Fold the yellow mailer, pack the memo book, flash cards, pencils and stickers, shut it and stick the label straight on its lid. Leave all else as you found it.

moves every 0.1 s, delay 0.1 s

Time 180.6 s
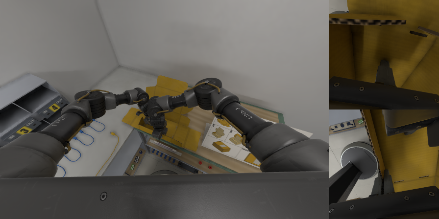C555 R495681320506600497539501592002e544585326 L484690346523597490540500592000e424595321 E499554

hold
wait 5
R500499499499500500514
R499499497499500500522
R498499496
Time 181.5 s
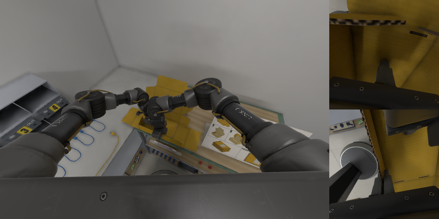C554 R495681321506600497539500592002e544585327 L484690347523597490540500592000e424595322 E499554

R498498495499500500535
R497498494
R497497494498500501540 L499506500
R498498497499500501535
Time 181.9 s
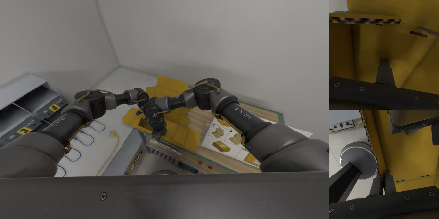C554 R494681319506600498539500592022e543585327 L484690347523597490540500592000e424595322 E499554

R499497498
R499488497e497487503
R498478497e496475506 L499507500
R498471498
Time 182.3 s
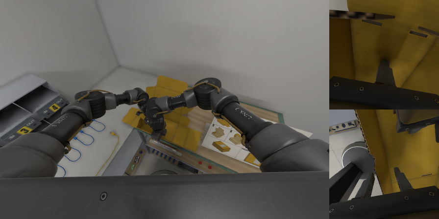C554 R494678317505600497539501592050e543580328 L484691347523597490540500592000e424595321 E499554

R499473498499500500492e499473507
R507481494500500501500
R516492489501500502483
R521497485501500504500
